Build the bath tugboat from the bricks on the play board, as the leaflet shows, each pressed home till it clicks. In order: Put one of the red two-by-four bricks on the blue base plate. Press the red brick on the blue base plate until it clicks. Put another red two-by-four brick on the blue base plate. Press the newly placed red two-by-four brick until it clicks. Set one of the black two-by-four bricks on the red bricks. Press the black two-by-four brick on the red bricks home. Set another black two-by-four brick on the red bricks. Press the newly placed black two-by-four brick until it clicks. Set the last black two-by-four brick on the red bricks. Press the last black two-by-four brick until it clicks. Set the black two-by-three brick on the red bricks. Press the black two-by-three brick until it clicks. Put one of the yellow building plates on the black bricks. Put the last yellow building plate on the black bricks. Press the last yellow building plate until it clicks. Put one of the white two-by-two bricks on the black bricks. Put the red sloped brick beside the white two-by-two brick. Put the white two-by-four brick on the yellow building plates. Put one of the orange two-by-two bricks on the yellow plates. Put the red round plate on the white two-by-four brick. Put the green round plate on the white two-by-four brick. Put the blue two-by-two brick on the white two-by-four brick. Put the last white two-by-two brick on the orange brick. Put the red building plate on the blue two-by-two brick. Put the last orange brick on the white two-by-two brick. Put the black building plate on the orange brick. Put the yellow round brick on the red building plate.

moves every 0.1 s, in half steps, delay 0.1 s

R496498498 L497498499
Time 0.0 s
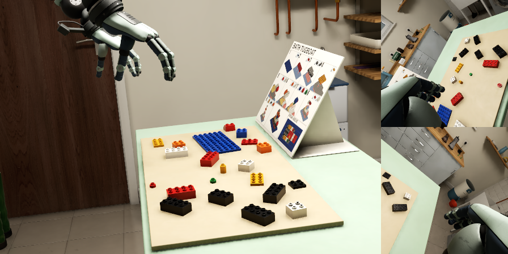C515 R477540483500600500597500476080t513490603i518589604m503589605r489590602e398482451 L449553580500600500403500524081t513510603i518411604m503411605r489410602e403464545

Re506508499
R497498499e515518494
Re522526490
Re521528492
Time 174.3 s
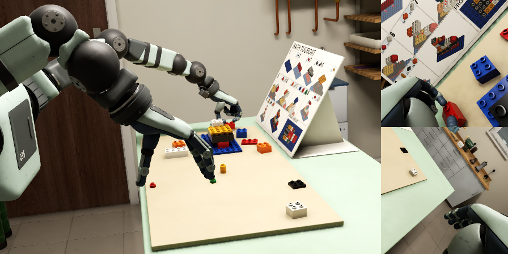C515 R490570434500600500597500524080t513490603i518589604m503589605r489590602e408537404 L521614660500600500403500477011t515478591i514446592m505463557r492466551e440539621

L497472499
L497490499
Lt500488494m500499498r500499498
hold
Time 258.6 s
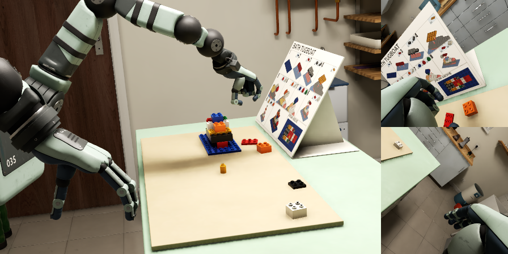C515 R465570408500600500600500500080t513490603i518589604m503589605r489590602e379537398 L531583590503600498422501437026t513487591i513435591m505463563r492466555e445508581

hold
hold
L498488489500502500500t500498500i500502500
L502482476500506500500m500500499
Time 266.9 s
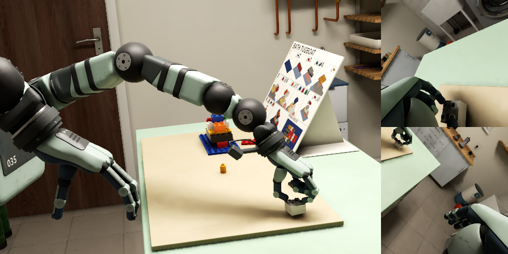C515 R465570408500600500600500500080t513490603i518589604m503589605r489590602e379537398 L545613497500600500412500548016t514481591i514442592m505464558r492466552e464542545

L498484501
Lt500490496i501510496m500500498r500499498
hold
Lt501489496i502511495m500499498r500499498
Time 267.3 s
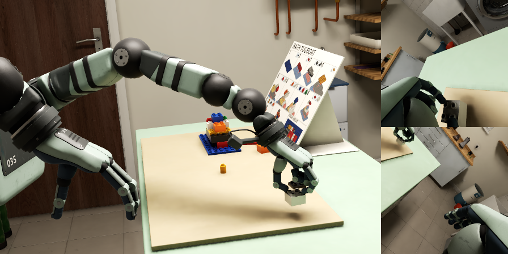C515 R465570408500600500600500500080t513490603i518589604m503589605r489590602e379537398 L546608497500600500412500548016t514481591i515442592m505464556r492465550e464540545

L498498504
L497494506
L495480515
L491470528t501488496i501512495m500499499r500500499
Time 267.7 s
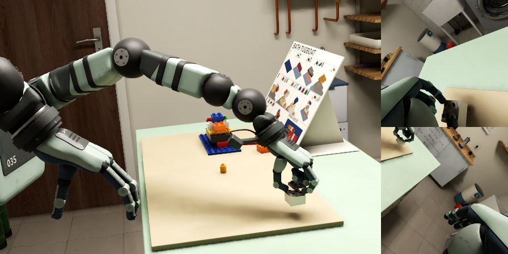C515 R465570408500600500600500500080t513490603i518589604m503589605r489590602e379537398 L546608497500600500412500548016t514481591i515442592m505463554r492464548e464539545

L485468555500502500500
L476474579
L471480593500504500500
L468486604
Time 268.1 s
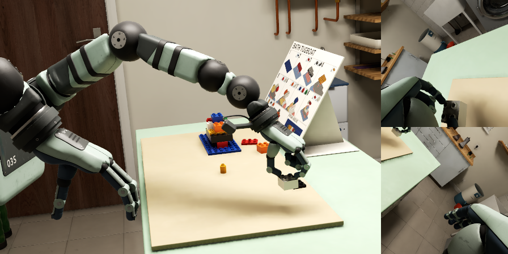C515 R465570408500600500600500500080t513490603i518589604m503589605r489590602e379537398 L542602510500600500413500549016t514481591i514442592m505462553r492464547e460526557

L471488605500504500500
L472488607
L473490606499504503500
L472488607499504503500
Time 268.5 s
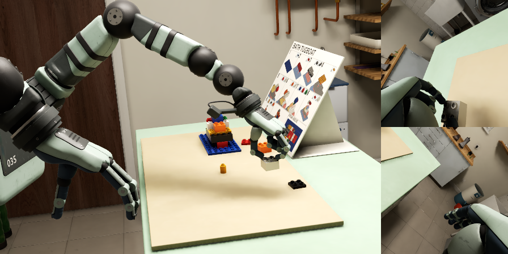C515 R465570408500600500600500500080t513490603i518589604m503589605r489590602e379537398 L536600533501600500414501551016t514481591i514442592m505462553r492464547e456517573

L471488605500504500500
L470488603500504500500
L470488603501504502500
L472486604501504502500
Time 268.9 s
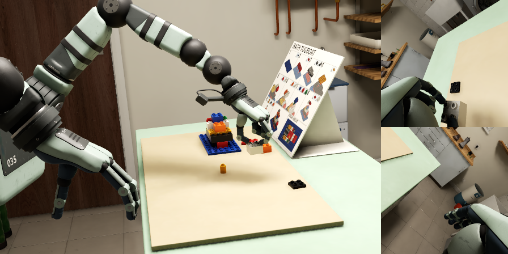C515 R465570408500600500600500500080t513490603i518589604m503589605r489590602e379537398 L530598552500600500415501553016t514481591i514442592m505462553r492464547e451513584

L471486605500504500500
L468488604500504500500
L468486604500504500500
L471484605500504500500
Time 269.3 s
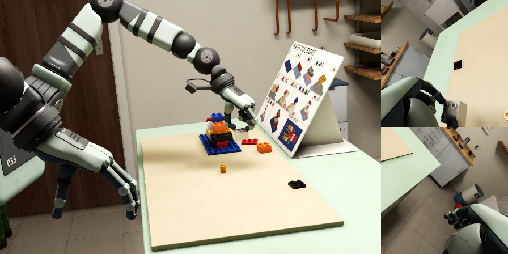C515 R465570408500600500600500500080t513490603i518589604m503589605r489590602e379537398 L524595574500600500417500556016t514481591i514442592m505462553r492464547e443511598

L471486602500504500500
L472488604501504502500
L472488604501504502500
L475492600
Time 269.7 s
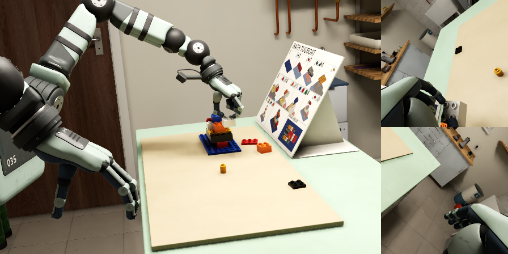C515 R465570408500600500600500500080t513490603i518589604m503589605r489590602e379537398 L517592600500600500419500559016t514481591i514442592m505462553r492464547e434513611

L478500589500502500500
L480508569500502500500
L487518545
L493522525
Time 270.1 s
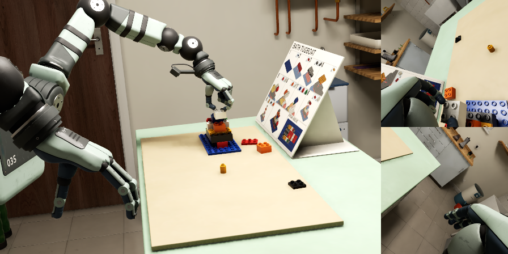C515 R465570408500600500600500500080t513490603i518589604m503589605r489590602e379537398 L513592616500600500420500560016t514481591i514442592m505462553r492464547e431516616

L498514508
hold
L497498499
hold
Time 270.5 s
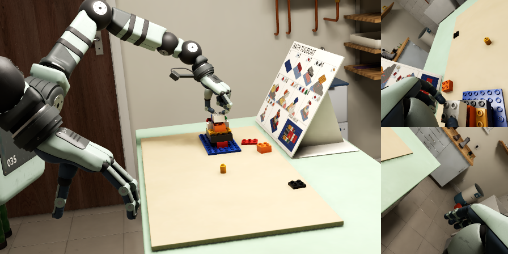C515 R465570408500600500600500500080t513490603i518589604m503589605r489590602e379537398 L512596619500600500420500560016t514481591i514442592m505462553r492464547e432517618

hold
hold
L499498498
L498498497
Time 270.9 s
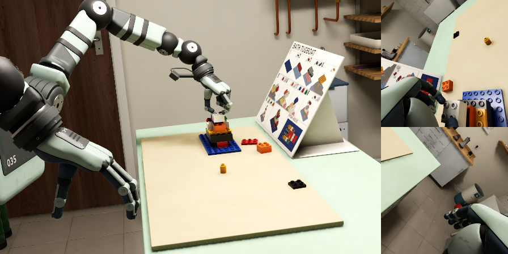C515 R465570408500600500600500500080t513490603i518589604m503589605r489590602e379537398 L512595619500600500420500560016t514481591i514442592m505462553r492464547e432517618

hold
hold
L498506501497500499500
L499510503e501514513
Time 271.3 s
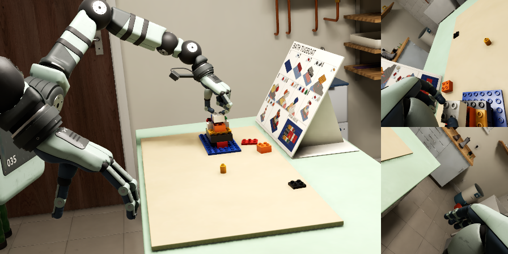C515 R465570408500600500600500500080t513490603i518589604m503589605r489590602e379537398 L512595618500600500420500560016t514481591i514442592m505462553r492464547e432517618

L499510503497498499500
L497504499
L496502498
hold
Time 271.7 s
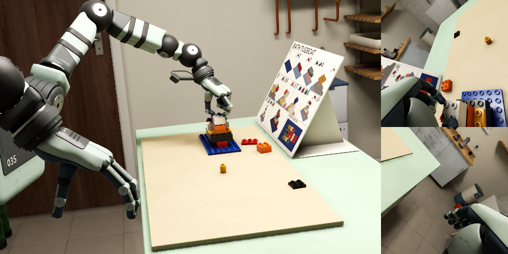C515 R465570408500600500600500500080t513490603i518589604m503589605r489590602e379537398 L512597619500600498419501559016t514481591i514442592m505462553r492464547e431519620

hold
L498508501498500501500
L499516503498500504500
L497522502498500504500
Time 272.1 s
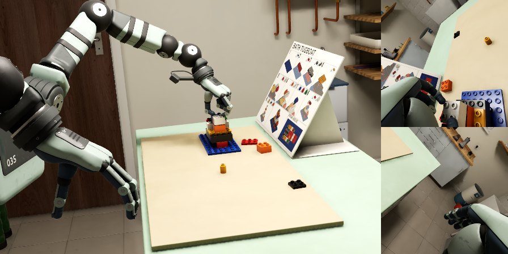C515 R465570408500600500600500500080t513490603i518589604m503589605r489590602e379537398 L512598619500600497419502559016t514481591i514442592m505462553r492464547e432520620

L497524502
L497522502
hold
hold
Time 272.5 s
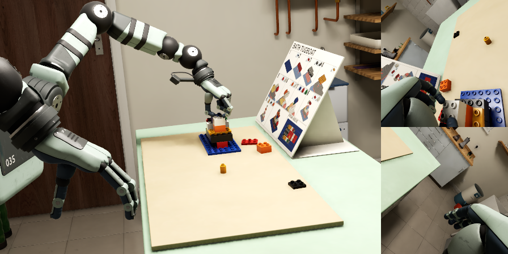C515 R465570408500600500600500500080t513490603i518589604m503589605r489590602e379537399 L512598619500600497419502559017t514481590i514441591m505462553r492464547e432521620

L497512502t500494499i501507498
L497502502t500499500i500501500
L496492500t500501500i500499500
L497484502500498500500
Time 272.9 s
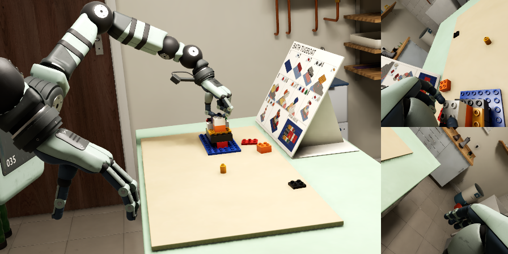C515 R465570408500600500600500500080t513490603i518589604m503589605r489590602e379537399 L512598619499600497419501559017t514481591i514441591m505462553r492464547e432520620

L506476503500494500500t500502500i500498500
L518476503500490500500t499504500i499496500m500501503r500501503
L527484503500480500500m500501506r500501504
L533494504500470500500m500501506r500501504
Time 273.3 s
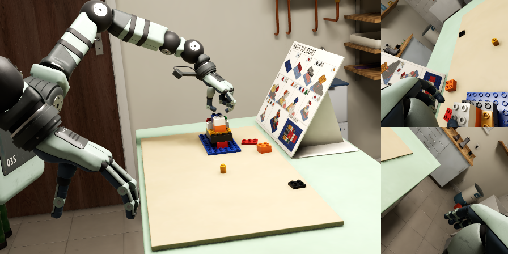C515 R465570408500600500600500500080t513490603i518589604m503589605r489590602e379537398 L515594619499600496416501554021t514484590i514438591m505462555r492465548e432519619

L531500505502464499500i500499500m500501505r500501505
L529500506502464499500i500499500m500500504r500501504
L529502506502464499500r500501504
L529506506502464499500
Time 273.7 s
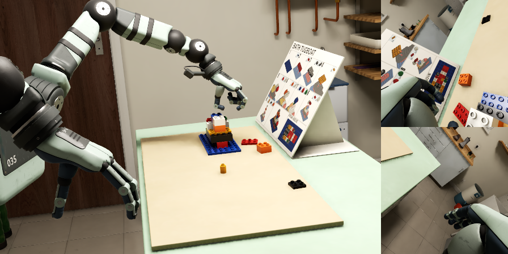C515 R465570408500600500600500500080t513490603i518589604m503589605r489590602e379537398 L522594621499600497405500531023t513485590i513437591m505463561r492466554e435518617

L529508506502464499500
L529510506503464501500
L526512506501464502500
L525516504500464500500
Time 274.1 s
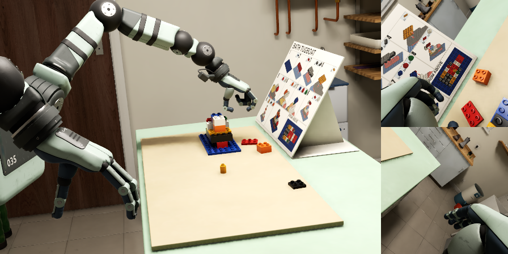C515 R465570408500600500600500500080t513490603i518589604m503589605r489590602e379537398 L529597622499600498400500504023t513485590i513436591m505463562r492466556e440519612

L521520504502464499500
L518522503502466499500
L513526502502466499500
L508528502502464499500
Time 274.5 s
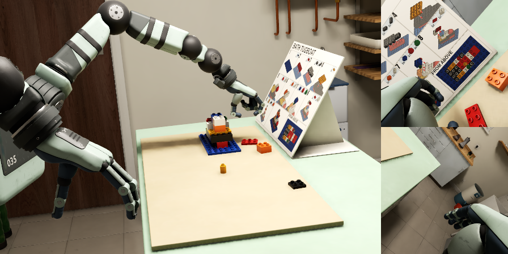C515 R465570408500600500600500500080t513490603i518589604m503589605r489590602e379537398 L534601623500600498403500478023t513485590i513436591m505463562r492466556e446520608

L504530500503464501500
L503532501501464502500
L502530499500466500500
L497530499502468499500
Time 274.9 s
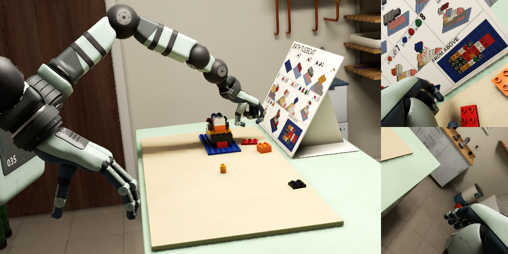C515 R465570408500600500600500500080t513490603i518589604m503589605r489590602e379537398 L535608623500600499412499452023t513485590i513436591m505463562r492466556e452523602

L497530499502478499500
L497528499500490500500
L497516502
hold
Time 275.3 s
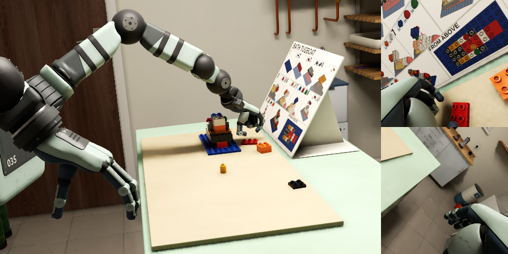C515 R465570408500600500600500500080t513490603i518589604m503589605r489590602e379537398 L535614623500600500419500441023t513485590i513436591m505463562r492466556e456526599

L498500501
hold
hold
L501508497
L501518495
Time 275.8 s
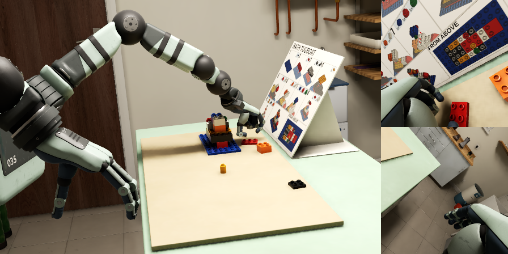C515 R465570408500600500600500500080t513490603i518589604m503589605r489590602e379537398 L535615623500600500419500441023t513485590i513436591m505463562r492466556e456527599

L502520496
L502516499
L498510501
hold
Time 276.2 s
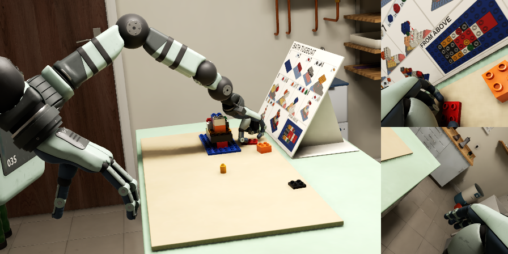C515 R465570408500600500600500500080t513490603i518589604m503589605r489590602e379537398 L536619622500600500419500441023t513485590i513436591m505463562r492466556e458530599

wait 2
Lt500497500i500503500
Lt501496500i501505500
Lt501496500
Li501505500
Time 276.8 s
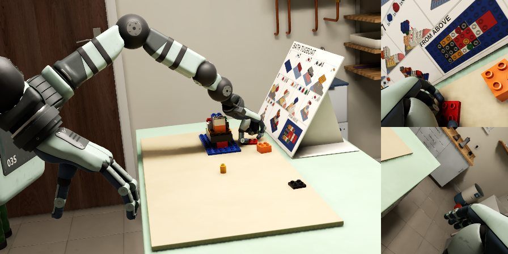C515 R465570408500600500600500500080t513490603i518589604m503589605r489590602e379537398 L536619622500600500419500441020t513483590i514439591m505463562r492466556e458530599

Lt500497500i500505500
Lt499500500i500502499
Lt499498499i500503498m500500498r500500498
Lt500496499i501505498m500500497
Lt501495499r500500498
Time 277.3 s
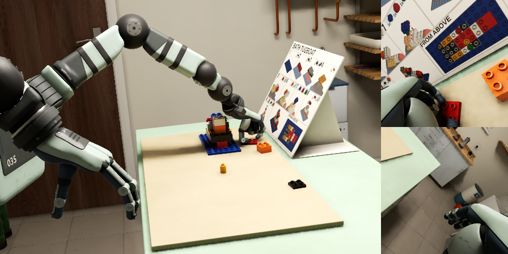C515 R465570408500600500600500500080t513490603i518589604m503589605r489590602e379537398 L536619622500600500419500441017t514482591i514442591m505463562r492466555e458530599

Li501506499m500500498r500500498
L498494501t501494498m500500498r500500498
L498484501i501507498m500500497r500500498
L498472501t500492498i501508497r500499498
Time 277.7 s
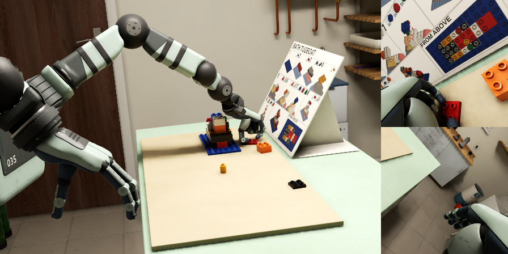C515 R465570408500600500600500500080t513490603i518589604m503589605r489590602e379537398 L536619622500600500419500441016t514481591i514442592m505463559r492466552e458529599

L496462500t500492497i501510496m500500498
L496464500
Lt501490497i502511496m500500498r500499498
hold
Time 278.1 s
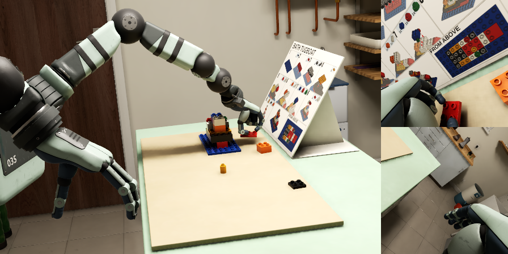C515 R465570408500600500600500500080t513490603i518589604m503589605r489590602e379537398 L535612622500600500419500441016t514481591i514442592m505463556r492465551e455525599

Lt500489496i502512495m500500498r500499498
hold
L497490499500502500500
L497474499500506500500t501488495m500499499r500499499
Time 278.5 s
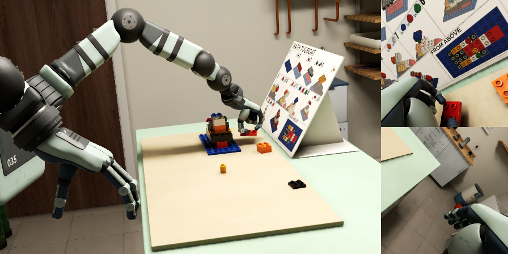C515 R465570408500600500600500500080t513490603i518589604m503589605r489590602e379537398 L536612622500600500419500441016t514481591i514442592m505463554r492464548e456525599

L497466499500514500500
L498464501500526500500
L497464502499534498500
L495466503497538499500
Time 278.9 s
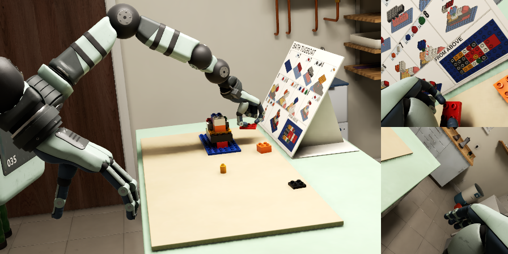C515 R465570408500600500600500500080t513490603i518589604m503589605r489590602e379537398 L536606622500600500413500450017t514481591i514442592m505462553r492463548e452522600

L490466503497538499500
L489466504500536500500
L484468505500536500500
L477472504497536499500
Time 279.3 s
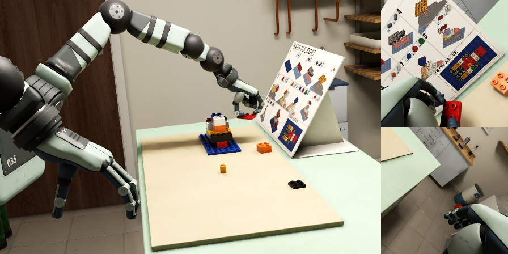C515 R465570408500600500600500500080t513490603i518589604m503589605r489590602e379537398 L534598623500600499402500479017t514481591i514442592m505462553r492463548e445519607

L472476504497536499500
L471480505497536499500
L469484506498536501500
L466488506500536500500
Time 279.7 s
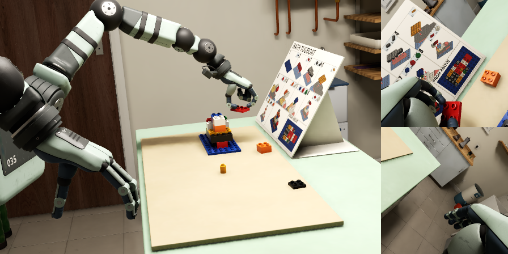C515 R465570408500600500600500500080t513490603i518589604m503589605r489590602e379537398 L528593624500600498400500507017t514481591i514442592m505462553r492463548e438518613

L466492506499536498500
L464494505497538499500
L465496507498538501500
L465496507500536500500
